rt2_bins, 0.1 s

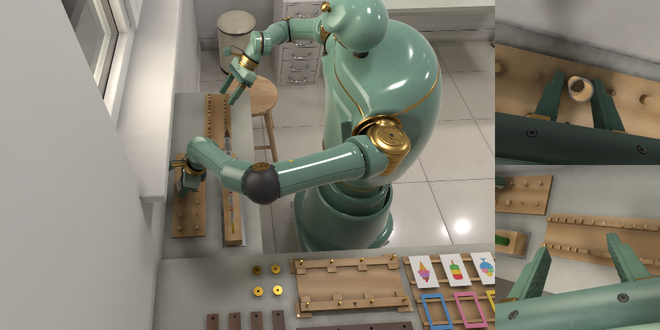R 481 -184 876, 57 34 -75, 34 -92 -16, 66. L 646 118 768, 42 0 -91, 0 -100 0, 31. Base. Camera 483 788 1809, -4 -58 -81, -100 7 0

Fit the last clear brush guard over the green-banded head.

0 128 128 128 128 128 128 101 128 128 128 128 128 128 182 128 128 128
